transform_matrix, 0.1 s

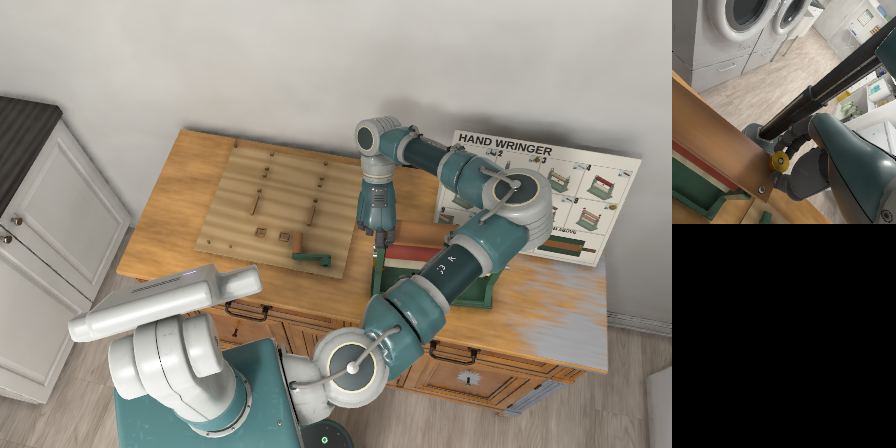R 373 -347 260, 0 0 -100, -95 31 0, 21, tips 13 27 124, 25 64 125, 5 63 125, -10 43 56, -22 42 51. Base. Camera -107 -113 1256, 47 -13 -88, -30 -95 -2
matrix: -0.307 -0.952 -0.001 0.373 -0.952 0.307 0.002 -0.347 -0.002 0.002 -1.000 0.260; gripper: 0.021; thumb: 0.013 0.027 0.124; index: 0.025 0.064 0.125; middle: 0.005 0.063 0.125; ring: -0.010 0.043 0.056; little: -0.022 0.042 0.051
base: 0.000 0.000 0.000

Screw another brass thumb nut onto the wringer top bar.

matrix: -0.737 -0.676 0.001 0.373 -0.676 0.737 0.002 -0.348 -0.002 0.001 -1.000 0.261; gripper: 0.007; thumb: 0.018 0.044 0.120; index: 0.022 0.053 0.122; middle: 0.005 0.057 0.122; ring: -0.011 0.043 0.055
base: 0.000 0.000 -0.001
